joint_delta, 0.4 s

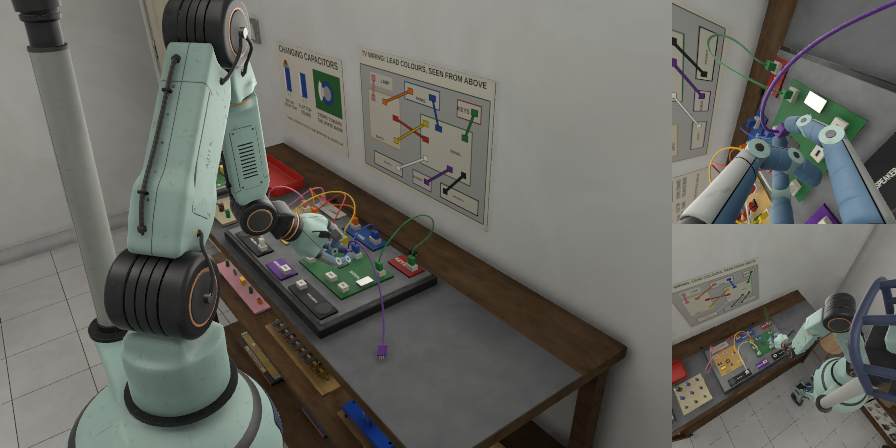R joints -43 29 141 -130 46 -2, 409 209 113, 76 -1 -65, -65 14 -75, 21, tips 0 28 102, 13 2 147, -14 2 147. Torso joints 320. Base. Camera -115 -676 758, 43 76 -49, 84 -53 -8

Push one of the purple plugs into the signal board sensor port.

R489541507427522531485t500500499i486498493m515497493 B500500500
